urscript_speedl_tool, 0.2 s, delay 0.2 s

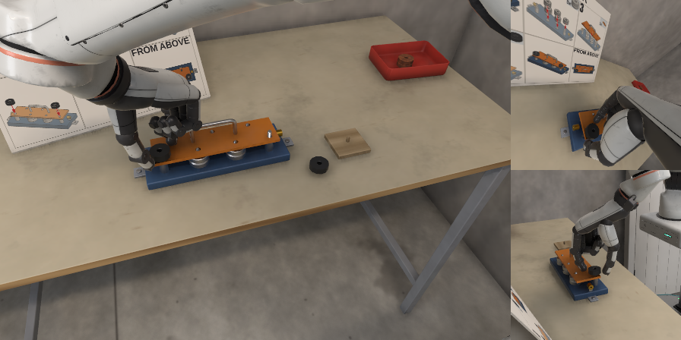R -167 434 473, 0 100 -1, 44 1 90, 26, tips 21 34 176, 21 100 178, 9 62 105, -14 57 94, -31 55 84. Camera 507, 0 72 70, 100 0 0

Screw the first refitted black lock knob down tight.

speedl(in_tool([0.004, -0.001, -0.005, 0.01, 0.00, -0.85]), a=5)
rq_move(207)
set_thumb([0.000, 0.000, 0.000])
set_index([0.000, 0.000, 0.000])
set_middle([0.000, 0.000, 0.000])
set_ring([0.000, 0.000, 0.000])
set_little([0.000, 0.000, 0.000])
